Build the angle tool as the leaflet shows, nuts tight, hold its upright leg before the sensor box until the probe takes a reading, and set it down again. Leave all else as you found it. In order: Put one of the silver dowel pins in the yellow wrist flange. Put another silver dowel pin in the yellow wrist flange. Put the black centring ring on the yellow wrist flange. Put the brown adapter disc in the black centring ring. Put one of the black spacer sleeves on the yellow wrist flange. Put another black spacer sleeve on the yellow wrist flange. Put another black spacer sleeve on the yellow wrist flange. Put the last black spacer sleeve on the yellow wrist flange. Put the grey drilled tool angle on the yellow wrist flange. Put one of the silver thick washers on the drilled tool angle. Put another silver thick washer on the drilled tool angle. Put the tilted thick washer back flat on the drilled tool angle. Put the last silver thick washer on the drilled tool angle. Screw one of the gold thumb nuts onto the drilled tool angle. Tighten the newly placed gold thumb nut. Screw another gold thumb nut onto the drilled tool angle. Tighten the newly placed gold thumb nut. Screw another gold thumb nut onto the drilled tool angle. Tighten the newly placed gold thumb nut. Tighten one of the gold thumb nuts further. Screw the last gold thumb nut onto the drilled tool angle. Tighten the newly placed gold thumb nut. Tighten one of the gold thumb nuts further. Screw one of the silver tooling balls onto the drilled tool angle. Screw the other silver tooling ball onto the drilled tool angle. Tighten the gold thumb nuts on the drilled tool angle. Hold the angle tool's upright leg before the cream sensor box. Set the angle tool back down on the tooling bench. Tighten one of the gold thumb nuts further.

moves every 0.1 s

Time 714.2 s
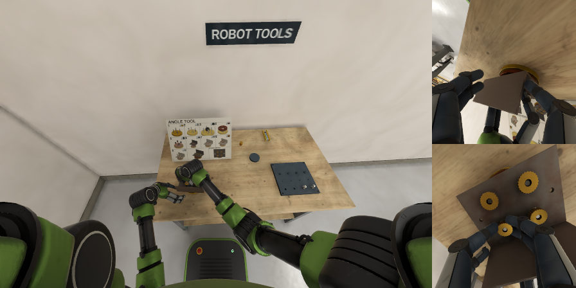C551 R455704338500600500593500463014t500483644i512511645m488517647e531652268 L446701321561577518441529575070t500544645i512458646m488458646e454655217 E500552

R499498496500498500500t500506498i500498499m500493498
R499498496500489500500t500499500i500501500m500501500
R499498496500476500500t500498500i500502500m500502500
R500498495499459500500t500497500i500503500m500503500
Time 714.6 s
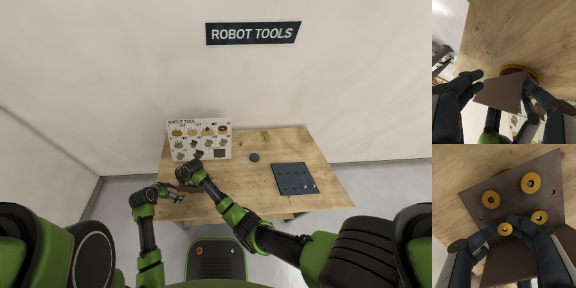C551 R455704337500600500596500471018t500481645i512513646m488519647e531652269 L446701321561578518441529575070t500544645i512458646m488458646e454655217 E500552

R500499495499446500500t500497500m500503500
R500499496499445500500i500501499
R500498498500452501500
R500498499500469501500t500501500
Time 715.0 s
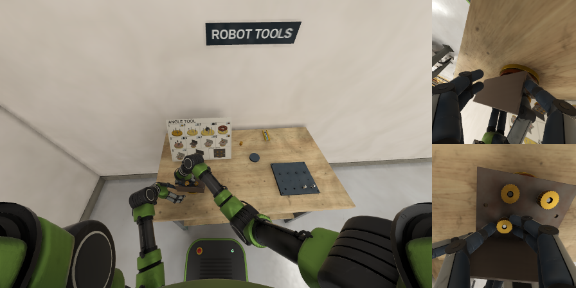C551 R455704337501600500597499526025t500478645i512518646m488522647e528649275 L446700321561577518441529575070t500544645i512458646m488458646e454655217 E500552

R500499499500483501500t500502500
R500499499i500497499
hold
Ri500497499
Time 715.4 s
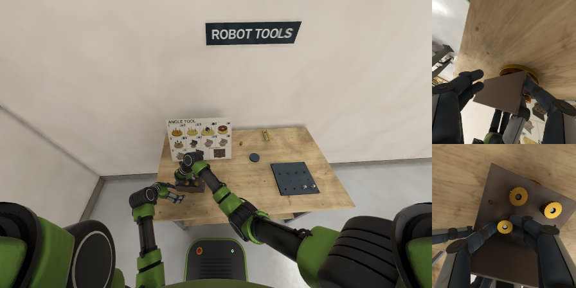C551 R455704337500600500592500540023t500480645i512518646m488522647e526648277 L446701321561577518441529575070t500544645i512458646m488458646e454655217 E500552

Ri500496499
Rt500503501i500501501m500494500
Ri500502501
R501499499500504500500t500501500m500494499
R501500499500510500500t500498500m500493499
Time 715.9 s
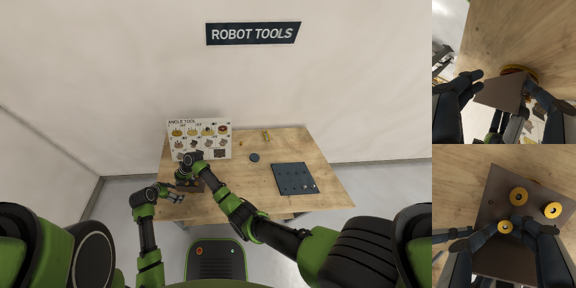C551 R455704337500600500592500540020t500481646i512519647m488518647e526648277 L446701321561577518441529575070t500544645i512458646m488458646e454655217 E500552

R501500499500521500500t500505498i500496499m500495498
R501500499500532500500t500513496i500491497m500491497
R501499500500541500500i500491497
R501499500500547500500t500513495i500491497m500491496
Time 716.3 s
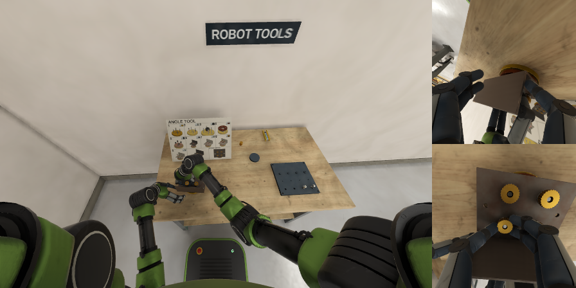C551 R455704337501600500599499512016t500483645i512517646m488515647e529650273 L446701321561577518441529575070t500544645i512458646m488458646e454655217 E500552

R501499501501544501500t500514495i500490497m500489496
R501499501501537501500t500516494i500489496m500489496
R501498500501526501500t500516493i500488495m500489495
Rt500517493i500487495m500487495
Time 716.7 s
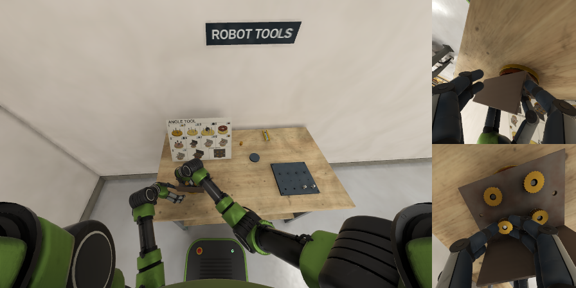C551 R455704337500600500595500470013t500484645i512516646m488514646e531652269 L446701321561577518441529575070t500544645i512458646m488458646e454655217 E500552

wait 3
R501499499500501500500
hold
hold
Rt500513495i500491497m500490496
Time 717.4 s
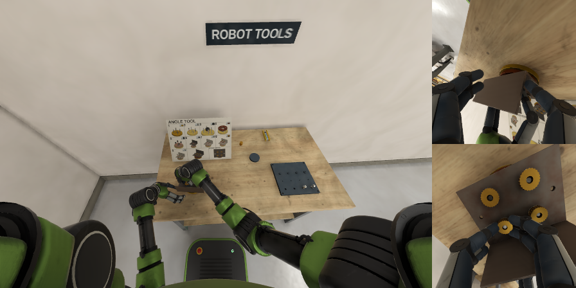C551 R455704337500600500594500465013t500484645i512516646m488514646e531652268 L446701321561577518441529575070t500544645i512458646m488458646e454655217 E500552

Rt500504498i500497499m500497499
Rt500499500i500501500m500501500
Rt500498500i500502500m500502500
Rt500497500i500503500m500503500
Rt500497500i500503500m500503500
hold
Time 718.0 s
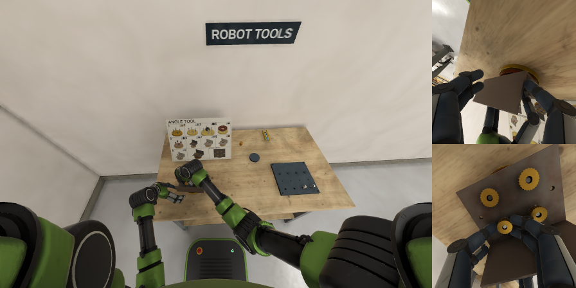C551 R455704337500600500593500464022t500480645i512520646m488518646e531652268 L446701321561577518441529575070t500544645i512458646m488458646e454655217 E500552

Ri500501500m500503500
R501500499500499500500t500498500i500501500m500503500
R501500499500489500500m500503500
R500500499500477500500
R500499499500459500500
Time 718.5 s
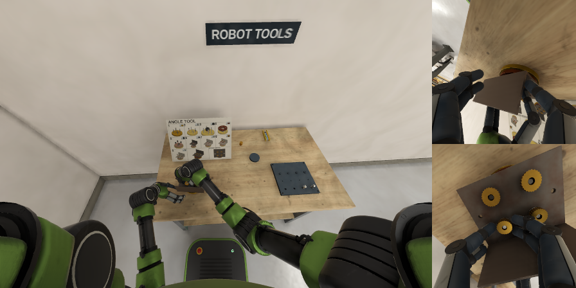C551 R455704337500600500596500473026t500478645i512521646m488521646e531652269 L446700321561577518441529575070t500544645i512458646m488458646e454655218 E500552

R501499499500447500500i500501500
R501499499500446501500
R501498499500454501500
R500498499500470501500
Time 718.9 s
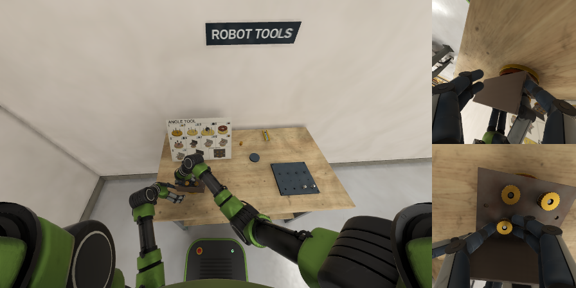C551 R455704337501600500596499527027t500478645i512522646m488521646e528649275 L446701321561577518441529575070t500544645i512458646m488458646e454655217 E500552

hold
hold
R501499498499498500500
hold
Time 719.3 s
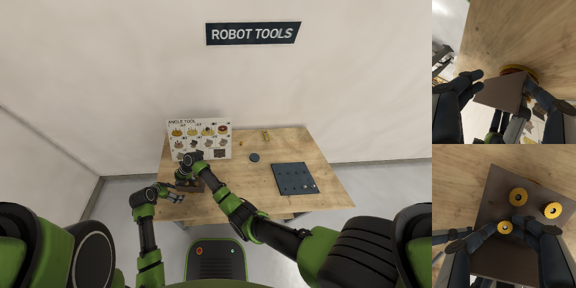C551 R455704337500600500592500539027t500478645i512522646m488521646e526648277 L446700321561577518441529575070t500544645i512458646m488458647e454655217 E500552

hold
hold
Rt500504500i500496500m500496500
hold
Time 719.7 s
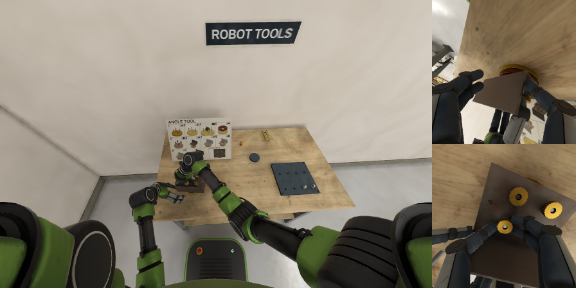C551 R455704337500600500592500540023t500479645i512520646m488520646e526648277 L446701321561577518441529575070t500544645i512458646m488458647e454655217 E500552

Ri500496500m500496500
Rt500504500i500496500m500496500
Rt500499500i500501500m500496500
Rt500499500i500499500m500501500
Rt500507497i500494498m500495498
Rt500515494i500488496m500489496
Rm500489496
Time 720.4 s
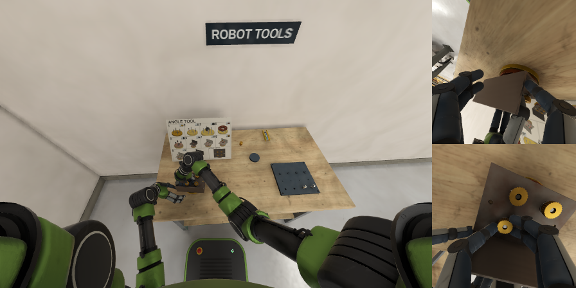C551 R455704337500600500592500540016t500483644i512517646m488516646e526648277 L446701321561577518441529575070t500544645i512458646m488458646e454655217 E500552

Ri500489496
R501499500500504500500t500513495m500490496
R501499500500511500500
R501499500500521500500
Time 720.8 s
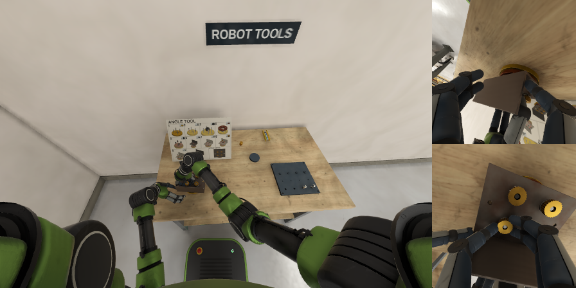C551 R455704337500600500593500537016t500483644i512517646m488516646e527648277 L446700321561577518441529575070t500544645i512458646m488458646e454655217 E500552

R501500500501532500500t500514495i500489496m500489496
R501500500501541500500t500516493i500487495m500487495
R501499501501546500500t500518492i500486495m500485494
R501499500500544501500i500487495
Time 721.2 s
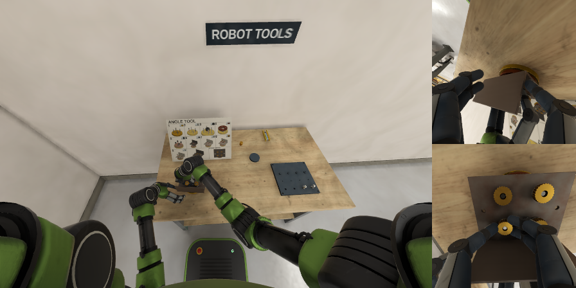C551 R455704338501600500600499493015t500483644i512513645m488517646e529651272 L446701321561577518441529575070t500544645i512458646m488458646e454655217 E500552

R501499499500537501500t500519492i500489496m500484494
R501499498500526501500i500491496m500483493
hold
R501500498501507500500
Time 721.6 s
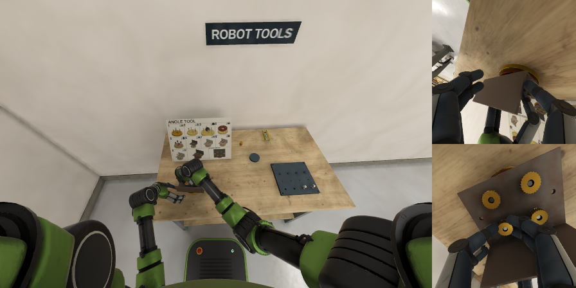C551 R455704338500600500594500466015t500483644i512513645m488517646e531652269 L446700321561577518441529575070t500544645i512458646m488458647e454655217 E500552

hold
hold
R501499498500501500500
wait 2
Rt500514495i500494498m500485495
R500499497t500505498i500498499m500495498
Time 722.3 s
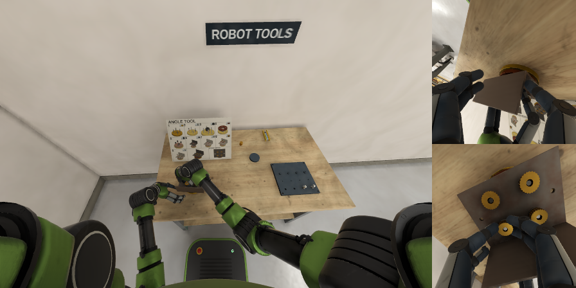C551 R455704338500600500593500464015t500483644i512513645m488518646e531652268 L446701321561577518441529575070t500544645i512458646m488458646e454655217 E500552

R500499496t500499500i500501500m500501500
Rt500498500i500502500m500502500
Rt500498500i500502500m500502500
hold
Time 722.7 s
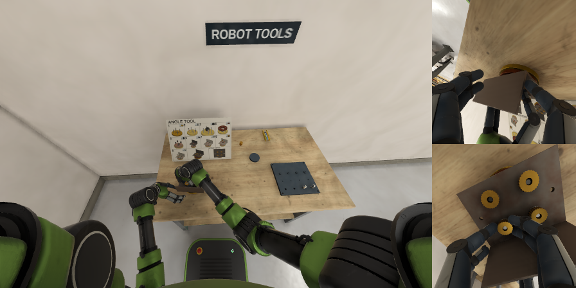C551 R455704337500600500593500464020t500480644i512516646m488520646e531652268 L446700321561577518441529575070t500544645i512458646m488458647e454655217 E500552

R500500498500498500500
R500500498500489500500
R500500498500477500500i500500499
R500500498500460500500
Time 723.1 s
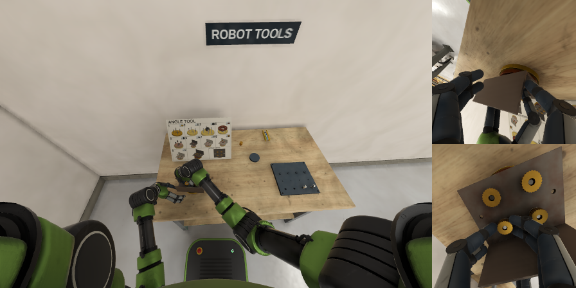C551 R455704337500600500596500473022t500480644i512517646m488521647e531652269 L446700321561577518441529575070t500544645i512458646m488458647e454655217 E500552

R500500498500447500500
R500499498500446501500
R500499499499453501500i500498500
R500499499499469501500
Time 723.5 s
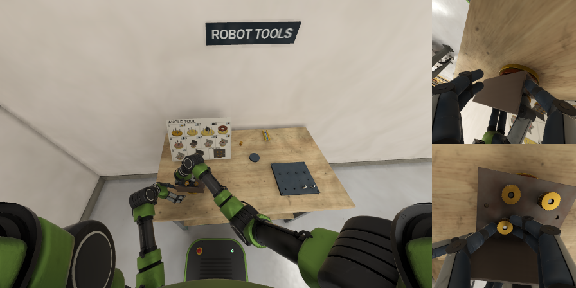C551 R455704337500600501596499526022t500480644i512518645m488521647e528649275 L446701321561577518441529575070t500544645i512458646m488458646e454655217 E500552

Rt500501500
Ri500497499
hold
Ri500496499
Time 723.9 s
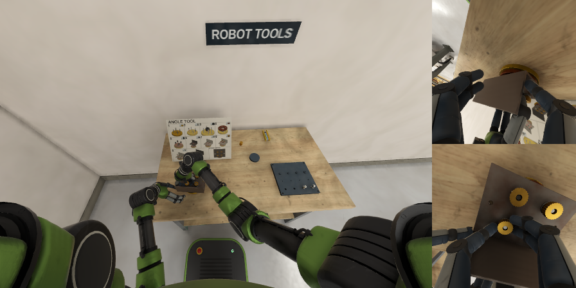C551 R455704337500600500592500540021t500481644i512518645m488521647e526648277 L446700321561577518441529575070t500544645i512458646m488458647e454655217 E500552

hold
Rt500502501i500502501m500495500
hold
R500499499500504500500t500500501m500495500
R501499499500510500500i500499500m500499500
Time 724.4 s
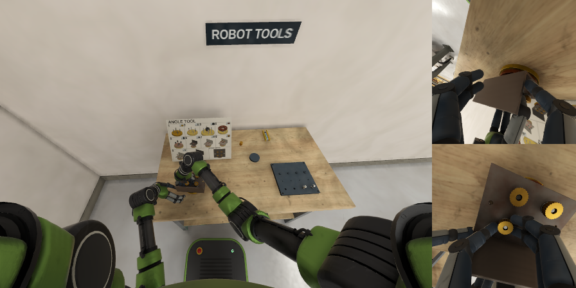C551 R455704337500600500592500538020t500481646i512519646m488518647e526648277 L446701321561577518441529575070t500544645i512458646m488458646e454655217 E500552

R501499499500521500500t500506498i500495499m500495498
R501499500501532500500t500510496i500493498m500492497
R501499500501540500500t500510496i500493498m500492497
R501498501501544500500t500511496i500492498m500491497
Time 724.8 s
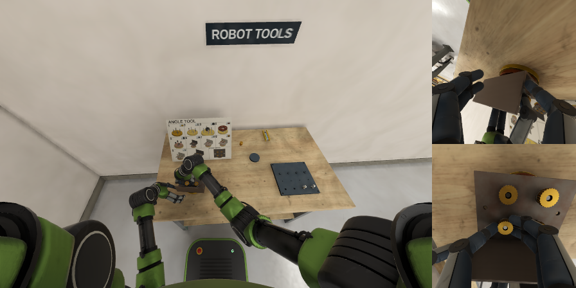C551 R455704337501600500600499506017t500483645i512516646m488517646e529650273 L446701321561577518441529575070t500544645i512458646m488458646e454655217 E500552

R501498500500542501500t500513495i500492497m500489496
R501498500500536501500t500515493i500491496m500487495
R501499499500526501500t500517492i500490496m500485494
Rt500518492i500489496m500483494
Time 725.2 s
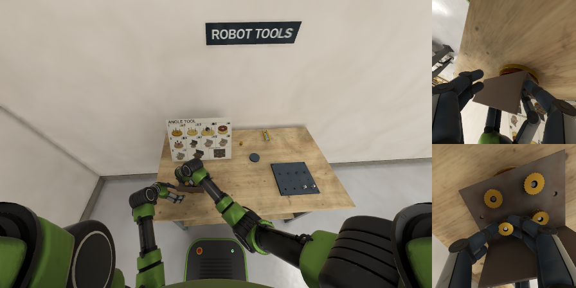C551 R455704337500600499595500469015t500484644i512514645m488518646e530652269 L446701321561577518441529575070t500544645i512458646m488458646e454655217 E500552

R501498498501507500500i500490496m500482493
hold
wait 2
Rt500513495i500493498m500486495
R501499497t500505498i500498499m500495498
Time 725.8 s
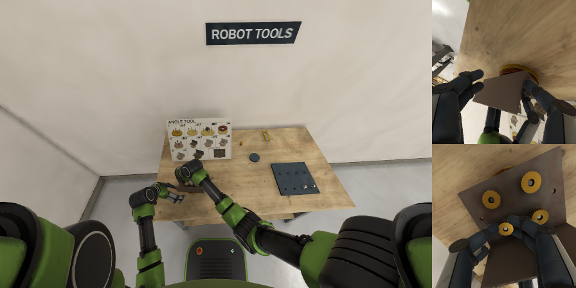C551 R455704337500600500594500466015t500484644i512514645m488518647e531652268 L446701321561577518441529575070t500544645i512458646m488458646e454655217 E500552

Rt500499500i500501500m500501500
R501499497t500498500i500502500m500502500
Rt500498500i500503500m500503500
hold
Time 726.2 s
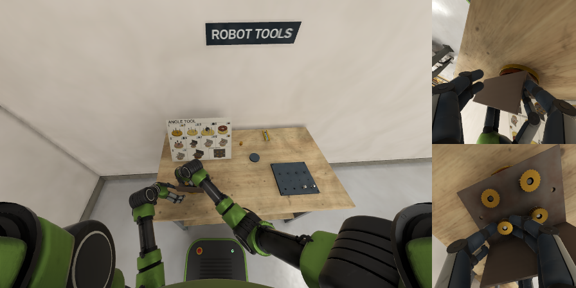C551 R455704337500600500594500466021t500481645i512517646m488520647e531652268 L446701321561577518441529575070t500544645i512458646m488458646e454655217 E500552

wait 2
R501499499500498500500
R501499499500489500500t500500499
R501500499500477500500
R501500498500461500500
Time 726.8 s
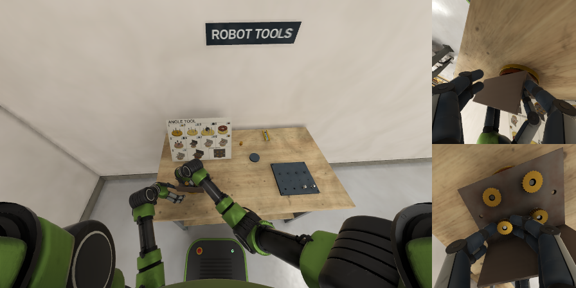C551 R455704337500600500597500474023t500480644i512518646m488522647e531652269 L446701321561577518441529575070t500544645i512458646m488458647e454655217 E500552

R500500498500449500500
R500499498500448500500
R499499499499455501500
R500499499499470501500
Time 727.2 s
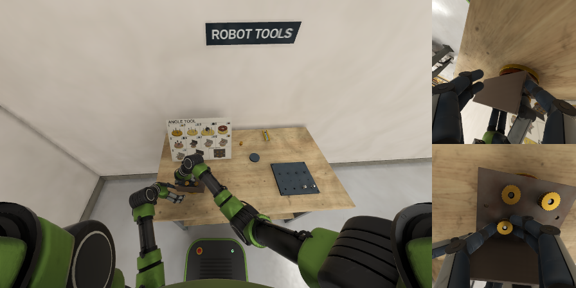C551 R455704337501600501596499526023t500480644i512519646m488522647e528649275 L446701321561577518441529575070t500544645i512458646m488458646e454655217 E500552

hold
Ri500499499
R501499498500498500500
hold
